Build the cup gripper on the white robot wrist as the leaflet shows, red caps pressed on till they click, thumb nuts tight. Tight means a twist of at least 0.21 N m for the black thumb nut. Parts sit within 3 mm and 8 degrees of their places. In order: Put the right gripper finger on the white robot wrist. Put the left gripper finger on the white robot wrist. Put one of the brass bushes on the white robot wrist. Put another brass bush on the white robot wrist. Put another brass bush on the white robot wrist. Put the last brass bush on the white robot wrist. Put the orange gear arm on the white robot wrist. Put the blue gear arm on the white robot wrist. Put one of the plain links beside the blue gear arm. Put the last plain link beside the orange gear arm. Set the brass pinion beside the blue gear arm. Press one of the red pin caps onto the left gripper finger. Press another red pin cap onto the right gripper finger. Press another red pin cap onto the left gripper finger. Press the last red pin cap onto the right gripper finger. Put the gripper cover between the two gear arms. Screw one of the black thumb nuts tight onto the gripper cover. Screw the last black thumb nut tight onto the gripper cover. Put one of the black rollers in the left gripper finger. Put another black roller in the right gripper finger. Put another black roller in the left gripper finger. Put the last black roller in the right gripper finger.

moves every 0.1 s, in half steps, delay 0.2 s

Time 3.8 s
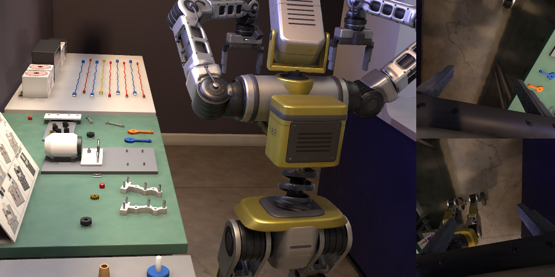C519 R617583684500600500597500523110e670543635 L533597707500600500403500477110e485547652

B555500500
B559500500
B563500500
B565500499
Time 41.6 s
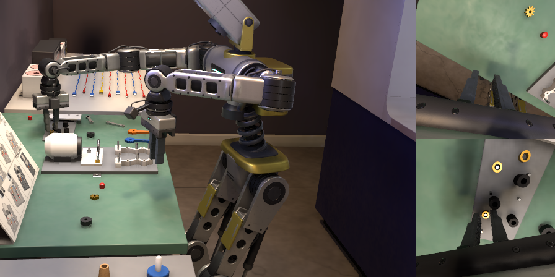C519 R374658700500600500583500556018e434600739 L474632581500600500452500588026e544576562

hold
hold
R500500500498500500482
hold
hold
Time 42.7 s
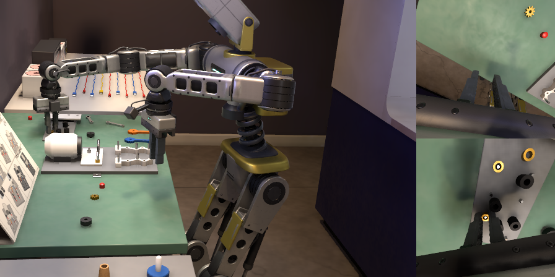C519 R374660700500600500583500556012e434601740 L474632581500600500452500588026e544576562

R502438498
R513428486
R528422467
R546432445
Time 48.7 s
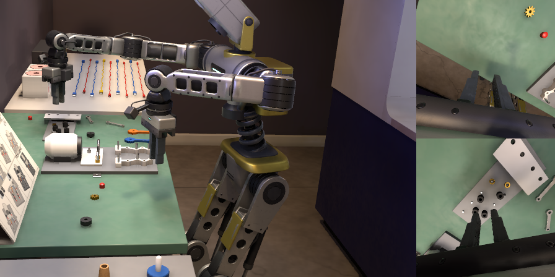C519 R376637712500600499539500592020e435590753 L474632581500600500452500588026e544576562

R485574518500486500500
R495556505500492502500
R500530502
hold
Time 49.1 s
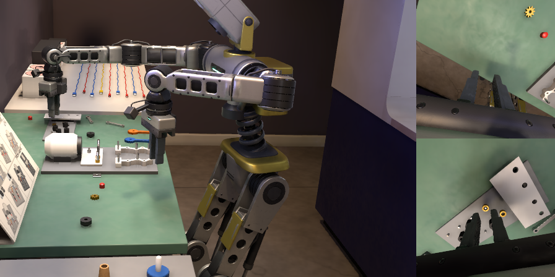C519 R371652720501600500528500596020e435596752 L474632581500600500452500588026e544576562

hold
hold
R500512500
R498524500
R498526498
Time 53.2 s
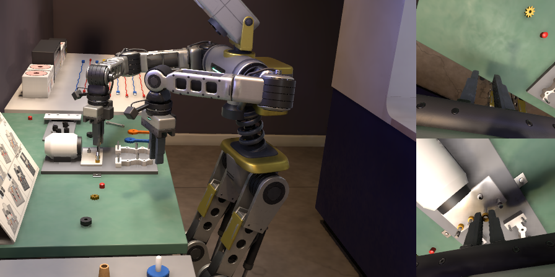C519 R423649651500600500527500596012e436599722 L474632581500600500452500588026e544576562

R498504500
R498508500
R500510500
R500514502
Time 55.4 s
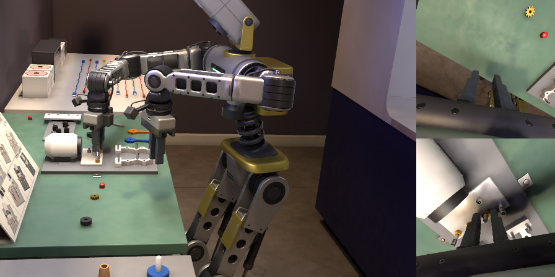C519 R423653651500600500527500596019e436601722 L474632581500600500452500588026e544576562

R471470550500520500500
R456482575500530498500
R444490594500536498500
R441496601500540500500
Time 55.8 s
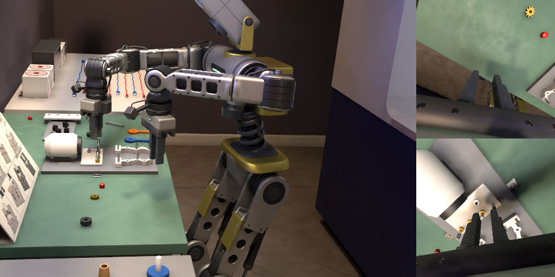C519 R420645657500600500535500594019e434596727 L474632581500600500452500588026e544576562

R441500603500540500500
R438500605500540500500
R438500605502540500500
R438500605502540500500
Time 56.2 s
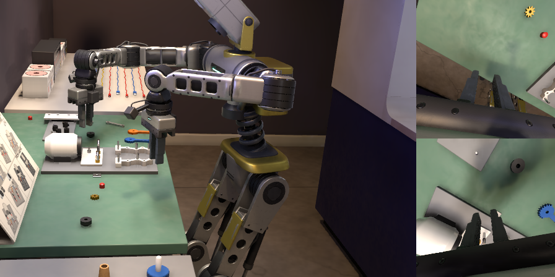C519 R407643678500600499561500579019e434596745 L474632581500600500452500588026e544576562

R438500605500540500500
R438502605500538500500
R441504603500538500500
R444516594500538500500
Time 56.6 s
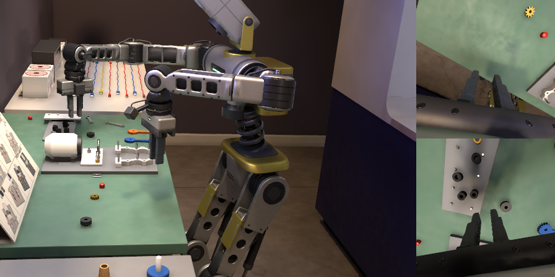C519 R393643702500600500582500557019e436596759 L474632581500600500452500588026e544576562

R451530583502534500500
R468542555502524500500
R483544527500514502500
R494528511500508502500
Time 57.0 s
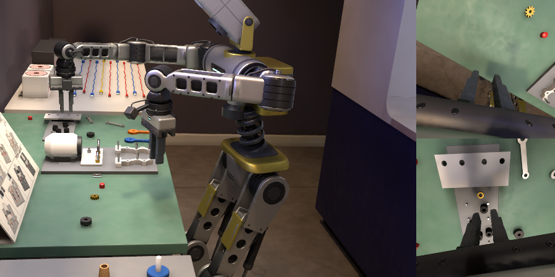C519 R380647723500600500595500531019e438597765 L474632581500600500452500588026e544576562

hold
R500502498502500500500
hold
hold
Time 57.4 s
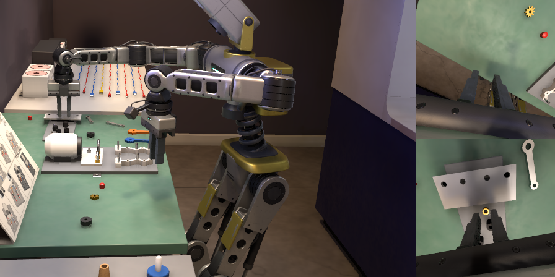C519 R378653727500600499597500524019e439599766 L474632581500600500452500588026e544576562

R500514500500500500507
R500530498
R500532498
R500522500
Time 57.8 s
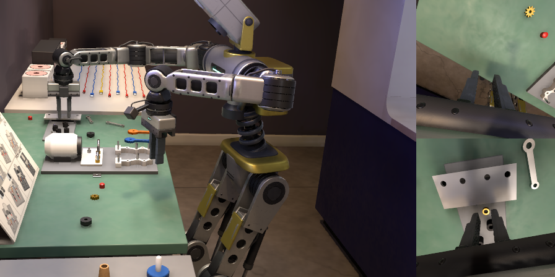C519 R378654727500600500597500524026e439599766 L474632581500600500452500588026e544576562

R500512500
hold
hold
hold
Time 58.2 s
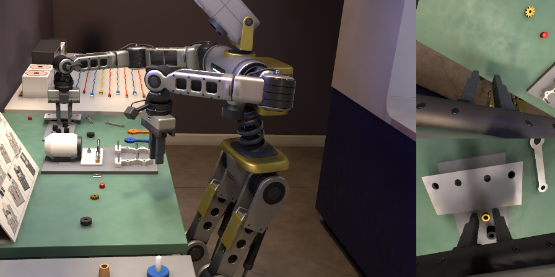C519 R378660726500600500597500524026e439601765 L474632581500600500452500588026e544576562

R500500500500500500474
hold
hold
hold
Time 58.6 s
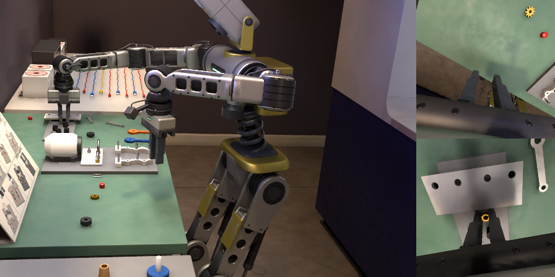C519 R378660726500600500597500524013e439601765 L474632581500600500452500588026e544576562

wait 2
R500494500
R500482500
R502468498
R505454493
R514444476
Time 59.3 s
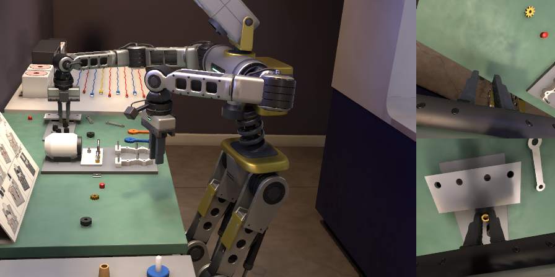C519 R378657726500600500597500524013e439601765 L474632581500600500452500588026e544576562

R529440452
R545448429
R559466411
R563484402
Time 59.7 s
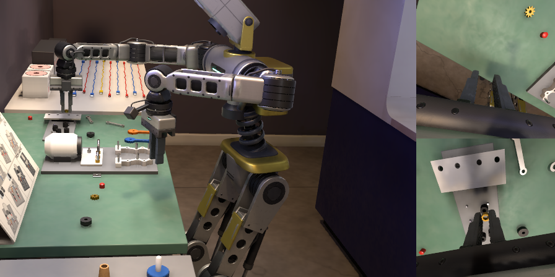C519 R383645719499600500597501524013e438597765 L474632581500600500452500588026e544576562

R565494400
R565498398
R565502398
R565502400
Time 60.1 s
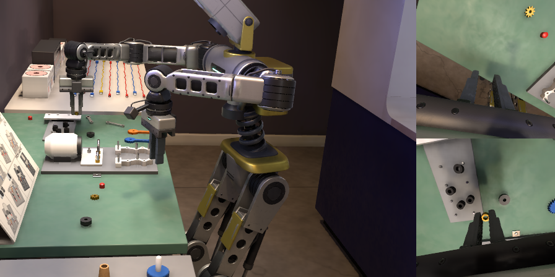C519 R397641697499600500597500524013e436596759 L474632581500600500452500588026e544576562

R565500400
R563502402
R558506407
R548514423
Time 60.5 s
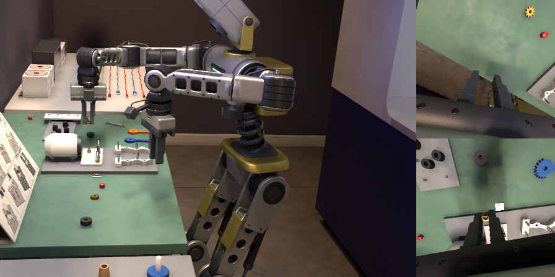C519 R412641674500600501597500524013e434597744 L474632581500600500452500588026e544576562

R534524447
R519522471
R508510489
hold
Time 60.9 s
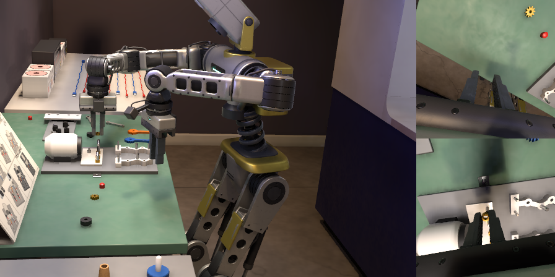C519 R421645660500600501597500524013e434598730 L474632581500600500452500588026e544576562

hold
hold
R500504500
R500510500
R500512500
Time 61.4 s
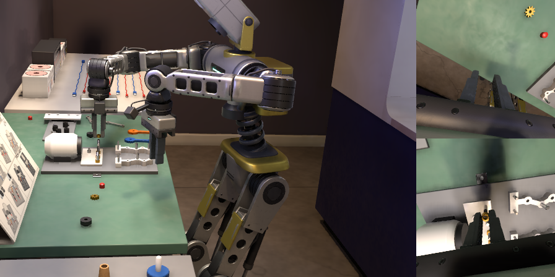C519 R422646659500600500597500524013e434599729 L474632581500600500452500588026e544576562

R498512500
R498510500
R500508500
hold
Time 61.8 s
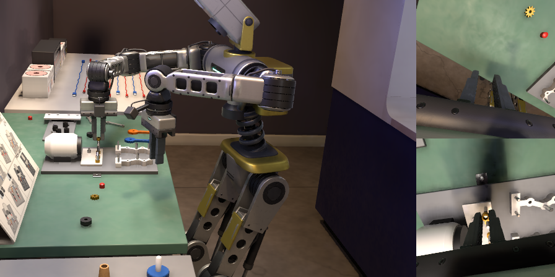C519 R422648659500600500597500524013e434600729 L474632581500600500452500588026e544576562

hold
hold
R500512500
R500524500
R500526500
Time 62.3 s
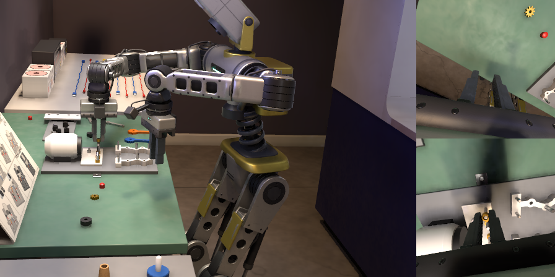C519 R422649659500600500597500524013e435601730 L474632581500600500452500588026e544576562

R500524500
R500522500
R500518500
hold
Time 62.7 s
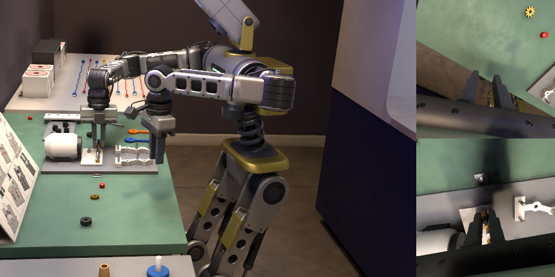C519 R422654659500600500597500524013e435603730 L474632581500600500452500588026e544576562

R500502500
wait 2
R500500500500500500514
R500500500500500500513
hold
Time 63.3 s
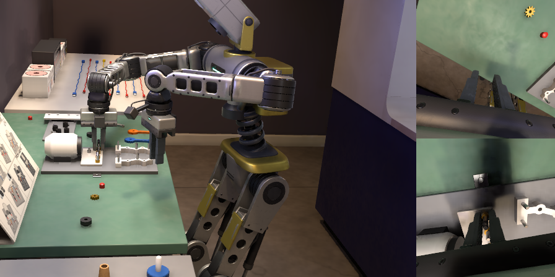C519 R422657659500600500597500524013e435604730 L474632581500600500452500588026e544576562

hold
R500492500
R500476500
R500462500
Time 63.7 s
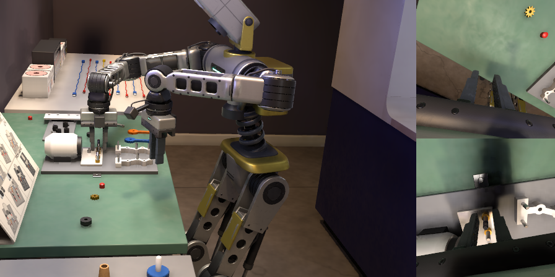C519 R422657659500600500597500524026e435604730 L474632581500600500452500588026e544576562

R500456500
R506458513500492500500
R518466536500476500500
R527476562500458500500
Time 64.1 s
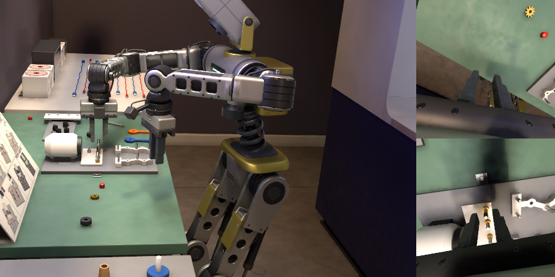C519 R422648659500600500597500525026e435601730 L474632581500600500452500588026e544576562

R539486586500446498500
R545492600500440498500
R548498604500436498500
R550500607500436500500
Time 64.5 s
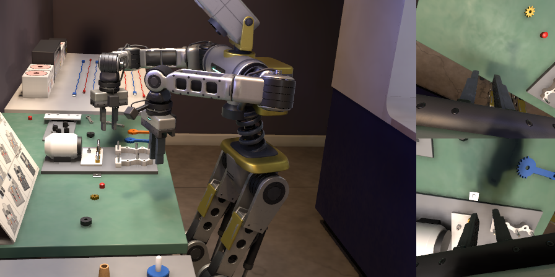C519 R429643675500600500583500556026e434599743 L474632581500600500452500588026e544576562

R550502607502436500500
R550504607502436498500
R550506607502436498500
R545518598500436498500
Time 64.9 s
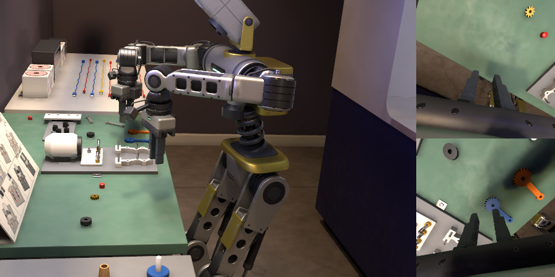C519 R440643698499600500546501589026e439599767 L474632581500600500452500588026e544576562

R540540584500440498500
R529552562502452498500
R515554531502468498500
R506540511500482500500
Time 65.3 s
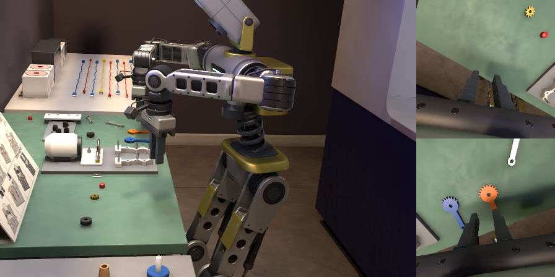C519 R449649718500600499502501600026e453598789 L474632581500600500452500588026e544576562

R501518504500492500500
hold
hold
hold
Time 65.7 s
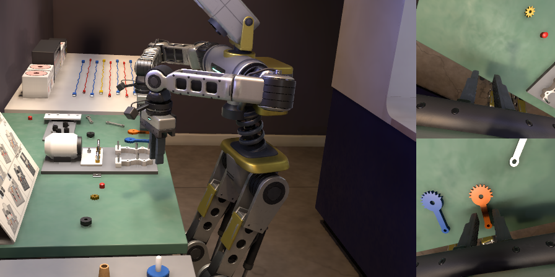C519 R450656721500600500489500599026e458600793 L474632581500600500452500588026e544576562

R498512498
R498522498500502500500
R500526498
R500522500
R500512500
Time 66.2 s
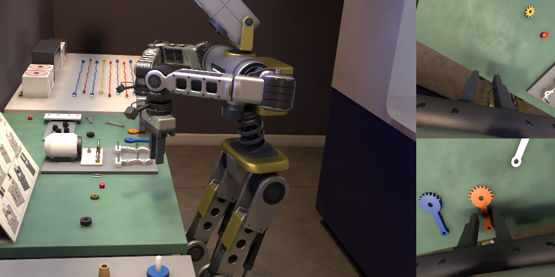C519 R450659721500600500490500599026e457601793 L474632581500600500452500588026e544576562

R500504500
hold
hold
R500500500500500500474
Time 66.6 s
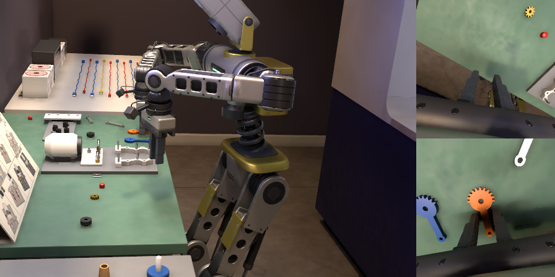C519 R450662721500600500490500600026e457602793 L474632581500600500452500588026e544576562

hold
hold
hold
hold
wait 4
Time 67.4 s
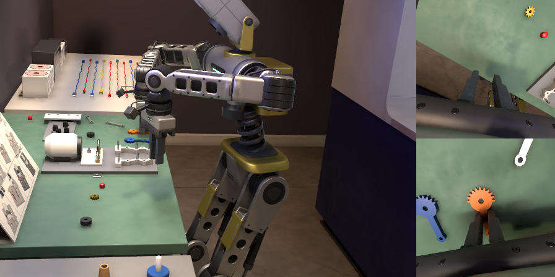C519 R450662721500600500490500600011e457602793 L474632581500600500452500588026e544576562

hold
R500498500
R500488500
R500474500
R499460496500502500500
R495448485500504500500
R490440455500506500500
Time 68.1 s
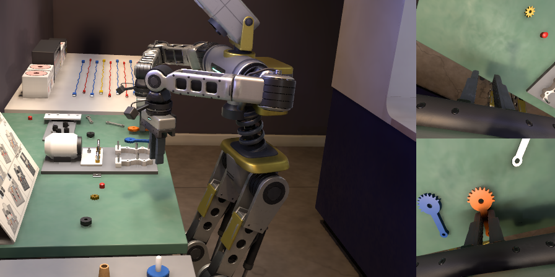C519 R450658721500600500491500600011e457601793 L474632581500600500452500588026e544576562

R483440426500508500500e434490425
R477456402502508500500
R474476388500508500500
R473490379500508500500
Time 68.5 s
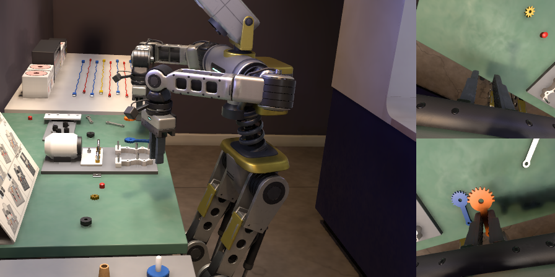C519 R447645709500600500496500600011e449599783 L474632581500600500452500588026e544576562

R473498379500508500500
R473500377498508502500
R473502377498510502500
R473502379498510502500
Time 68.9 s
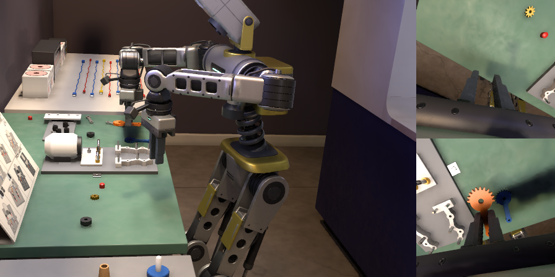C519 R442643682501600501502499600011e436599756 L474632581500600500452500588026e544576562

R471502381498508502500
R472506385498508502500
R474514396498508502500
R479526423
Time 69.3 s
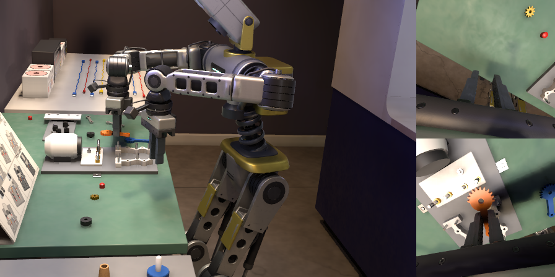C519 R436643655501600501509499600011e434599729 L474632581500600500452500588026e544576562

R486532453498502502500
R491524480
hold
hold
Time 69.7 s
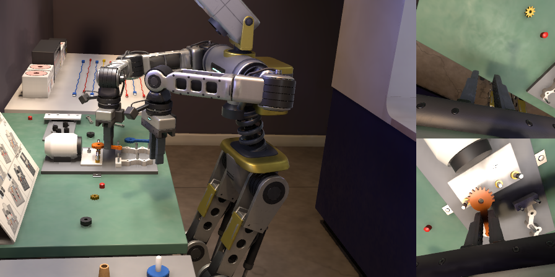C519 R433648640500600500512500599011e439599712 L474632581500600500452500588026e544576562

hold
R500504500500502500500
R500508498
R500512498
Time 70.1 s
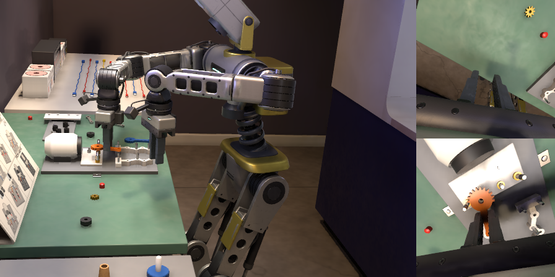C519 R432649640500600500512500599011e439599712 L474632581500600500452500588026e544576562

R498514500
R498516502
R500516500
R500516500
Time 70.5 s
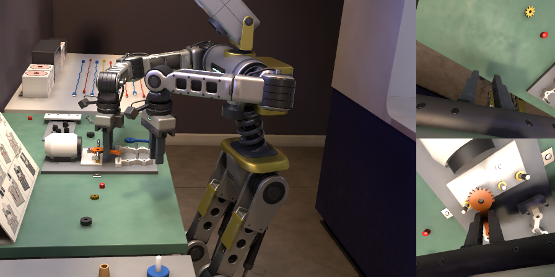C519 R432652640500600500513500599011e439601712 L474632581500600500452500588026e544576562

R500514500
hold
hold
hold
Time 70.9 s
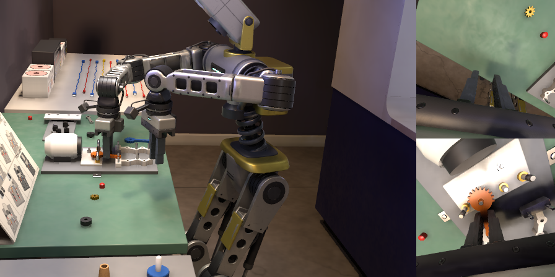C519 R432655640500600500513500599011e439602712 L474632581500600500452500588026e544576562

R500500500500500500515
hold
hold
hold
R500498500
